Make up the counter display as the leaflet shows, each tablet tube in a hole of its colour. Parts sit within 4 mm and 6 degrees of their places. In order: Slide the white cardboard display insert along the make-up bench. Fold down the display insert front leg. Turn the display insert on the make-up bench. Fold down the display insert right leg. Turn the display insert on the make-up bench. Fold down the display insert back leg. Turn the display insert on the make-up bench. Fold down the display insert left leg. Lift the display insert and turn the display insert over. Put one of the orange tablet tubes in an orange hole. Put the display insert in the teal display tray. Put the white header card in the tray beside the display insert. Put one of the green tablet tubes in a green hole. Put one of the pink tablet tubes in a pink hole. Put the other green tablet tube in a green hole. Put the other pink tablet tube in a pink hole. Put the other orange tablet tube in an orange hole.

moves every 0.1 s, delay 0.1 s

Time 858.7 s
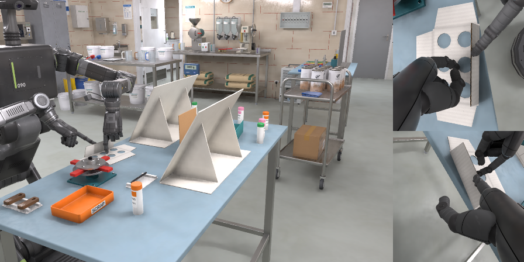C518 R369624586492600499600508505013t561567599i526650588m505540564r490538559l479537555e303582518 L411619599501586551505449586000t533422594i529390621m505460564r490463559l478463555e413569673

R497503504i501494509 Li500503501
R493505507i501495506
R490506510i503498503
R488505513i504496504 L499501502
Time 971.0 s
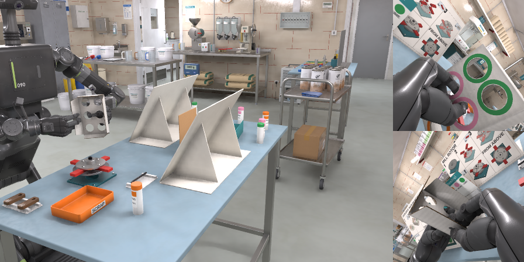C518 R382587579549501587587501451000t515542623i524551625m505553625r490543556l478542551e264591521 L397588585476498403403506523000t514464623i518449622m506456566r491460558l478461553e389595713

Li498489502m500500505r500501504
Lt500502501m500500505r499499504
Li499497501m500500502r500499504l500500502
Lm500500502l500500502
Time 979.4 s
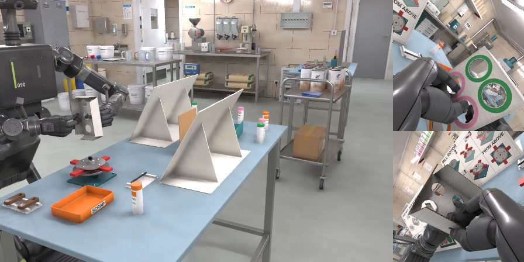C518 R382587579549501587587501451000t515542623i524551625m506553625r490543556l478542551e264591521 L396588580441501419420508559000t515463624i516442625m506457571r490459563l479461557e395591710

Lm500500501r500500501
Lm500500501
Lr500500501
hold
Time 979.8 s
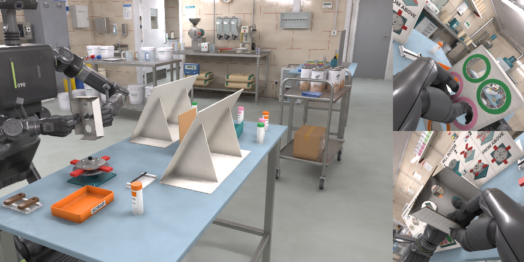C518 R382587579549501587587501451000t515542623i523551625m506553625r490543556l478542551e264591521 L396588580439501421421508561001t515465625i516441626m506457574r490460566l479461559e395591709

hold
Lt500505500i499495500
hold
hold
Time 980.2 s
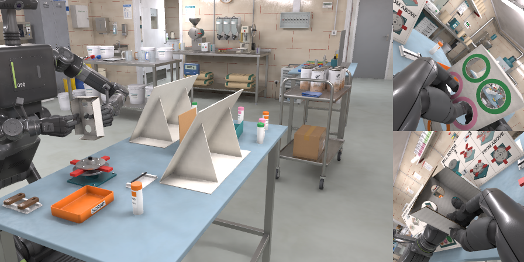C518 R382587579549501587587501451000t515542623i523551625m506553625r490543556l478542551e264591521 L396588580439501421421508561004t515467625i516439626m506457574r490460566l479461559e395591709

hold
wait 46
L500500501500499500500
L500500503500497500500
L500500504499494500500
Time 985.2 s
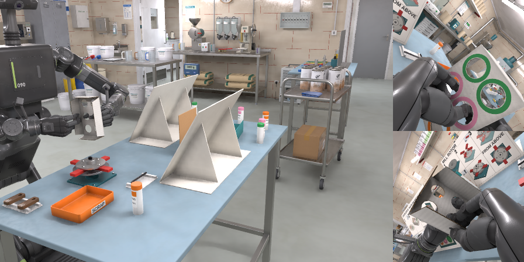C518 R382587579549501587587501451000t515542623i523551625m506553625r490543556l478542551e264591521 L396588580440501420420508560009t515470625i515437626m506457574r490460566l479461559e395591709

L500500505499491501500
L501500506499490501500
L501500507499490501500
L501500505499491500500
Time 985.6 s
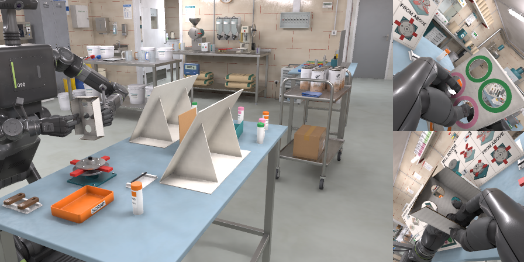C518 R382587579549501587587501451000t515542623i523551625m506553625r490543556l478542551e264591521 L396588582450500413414507550009t515470625i515437626m506457574r490460566l479461559e394591712

L500500504499493500500
L500500502499496500500
hold
hold
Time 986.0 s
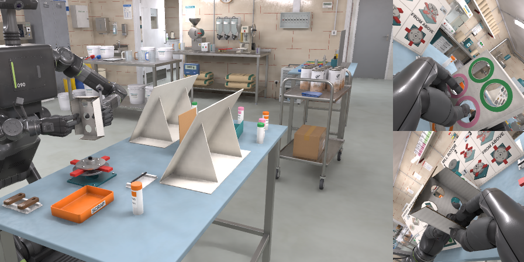C518 R382587579549501587587501451000t515542623i523551625m506553625r490543556l478542551e264591521 L397588583457499410410508542009t515470625i515437626m506457574r490460566l479461559e392592713

L500499500
hold
Lt500495500i500505500
L502499500t501494499i501505499r500500499
L503499499t500497500i500502500r499500500
Lt500497499i500503499
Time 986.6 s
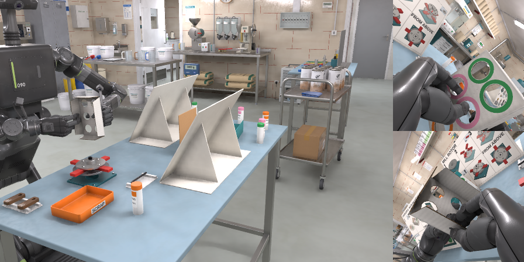C518 R382587579549501587587501451000t515542623i523551625m506553625r490543556l478542551e264591521 L397588583457499410410508542003t515467625i516440626m506457574r490460566l479461559e392592713

Lt500493498i501507498m500500499r500500499l500500499
Lm500500497r501500497l501500497
Lt500495499i500503499
Lt500495499m500500497r500500497
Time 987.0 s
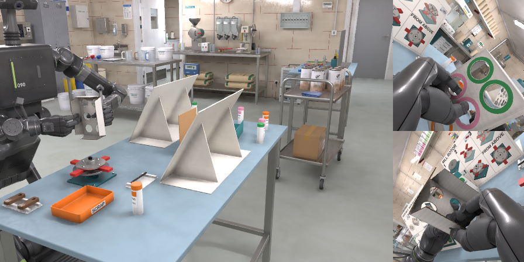C518 R382587579549501587587501451000t515542623i523551625m506553625r490543556l478542551e264591521 L397588583457499410410508542001t515466624i516443625m506457572r490460564l479461558e392592713

Lm500500497r500500497l500499498
Li500502499m500500497
Lm500500497r500499498
Li500503499l500499499
Lt500494498
Rt507537478 Lt501494498m500500499r499499499l500500499
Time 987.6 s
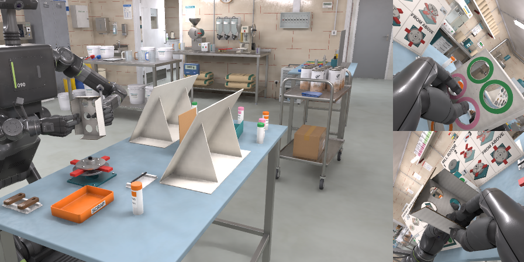C518 R382587579549501587587501451000t515542623i523551625m506553625r490543556l478542551e264591521 L397588583457499410410508542001t515466624i516443624m507456568r490459561l479460555e392592713

Lr499499498l500500499
Lt501494498i501504499m500499498
Lt501493498l500500499
Lt501492498i501505499m500499498r500499498l500500498
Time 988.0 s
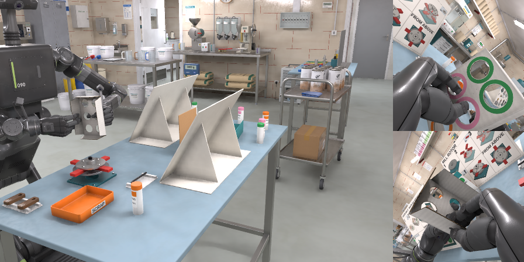C518 R382587579549501587587501451000t515542623i523551625m506553625r490543556l478542551e264591521 L397588583457499410410508542000t516465624i516443624m507456567r490459559l478459554e392592713

Lt500492498m500500498l500499498
Lt500491497m500500498r500499498
Rt507534481i494478488m499481488 Li500505498m500500498
Rt503517493i498490495m499491495 Lt500493498i500504499r500499499
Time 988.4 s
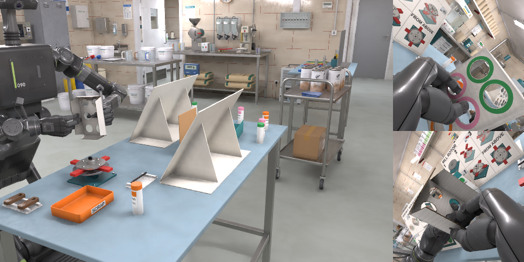C518 R382587579549501587587501451000t515542623i523551625m506553625r490543556l478542551e264591521 L397588583457499410410508542000t516464624i517444625m507455564r490458557l478458552e392592713

Rt500499500i500501500m501500500
Rm501501500 Lt501492498i501504499
Rt500499500i499502500m501502500 Lt501494498
Rt500499500i499502500m500502500 Lt500495499
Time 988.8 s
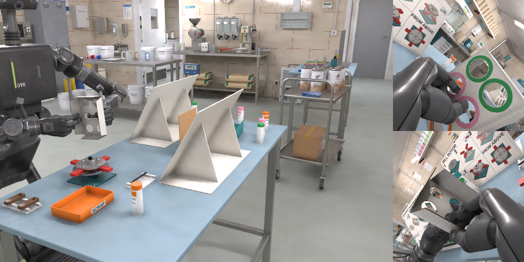C518 R382587579549501587587501451000t514539624i524553626m506555625r490543556l478542551e264591521 L397588583457499410410508542000t516463624i516444625m507455563r490457556l478458551e392592713

Rt500497500i500503500m499504500 Lt500497499i500503499m500500501
Rt500491500i500510500m499509500r500498503l500499504 Li500502499m500500502r500501501l501501501
Rt501492500i500508500m500508500r500498506l500499503 Lt500497499m500501503r500501502l501501502
Ri500506500m500505500r500499504l501498506 Lt500498500i500501500r500501503
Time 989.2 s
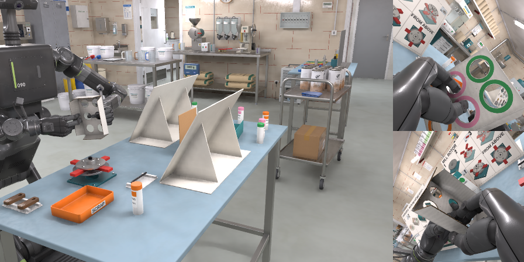C518 R382587579549501587587501451011t514534624i524559625m506561625r490542558l478541552e264591521 L398588583457499410410508542000t516463623i516445624m507455564r490457557l478459552e392592713

Rr500500502l501499503 Lt500498500i500501500m500501502l500501502
Rr500500502 Lt500499500
Rl500500502 Lm500500502
Rr500500502 Lr500500501
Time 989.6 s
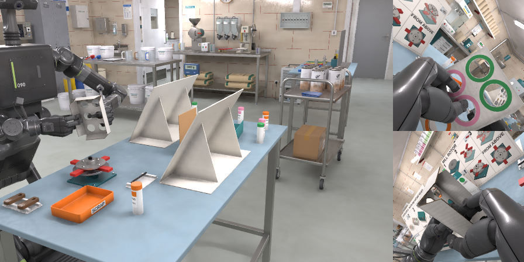C518 R382587579549501587587501451018t515531624i523563625m506564625r490541562l478540556e264591521 L397588583457499410410508542000t516462624i516445625m507456567r490458559l478460554e392592713

Rr500500502 Li500501500l501500501
Rm501499500r500500502l500500502 Lt500500501i499500500r500501501
Rr500500502 Li500499500m500500502r500501502l501500502
Rl501500501
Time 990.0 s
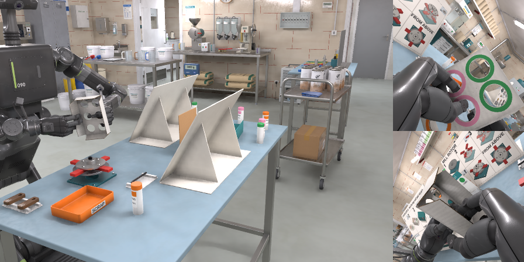C518 R382587579549501587587501451018t515530624i523563625m506564625r490541564l478539559e264591521 L397588583457499410410508542000t515462624i516444625m507456568r490459561l479460555e392592713

R500500499r500499501 Li500501500m499500502r500500502
R500500494 Lt500501499i500499500m499500502l500500501
R501501487r500499501 Lr500500502
R501502480 Lm500500502l500501501
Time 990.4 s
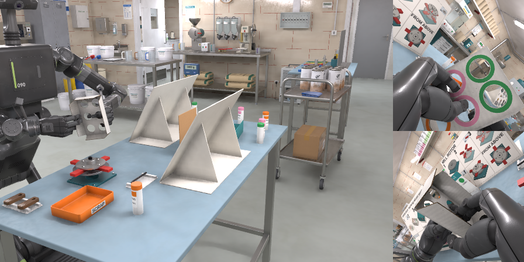C518 R382587577549501587587501451018t515530624i523563625m507563625r490540566l479539559e264590521 L397588583457499410410508542000t515463624i516444625m506456571r490459563l479460557e392592713

R501502475499500501500
R498500473497500502500 Lt500497500i500502500
R494497475494500503500e495463481 Li500503499m500500498r500500499l500499499
R487494480491500504500 Lm500500497r500500498
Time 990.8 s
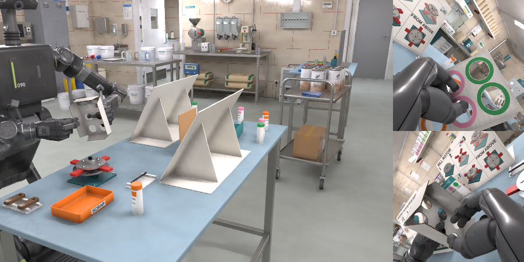C518 R381588568549504587587501451018t515530624i523563625m507563625r490540566l479539559e263582516 L397588583457499410410508542000t515463624i516443625m506456572r490459564l479461557e392592713

R480491484490500505500 L500499502t500496499i500504499r500500497l500499498
R476491488490500506500 L502498507501502501500m500500498
R476491491490500506500 L504497513502504501500t500497499i500502500
R479492492490499505500 L507497518503506500500t500499499i500501500
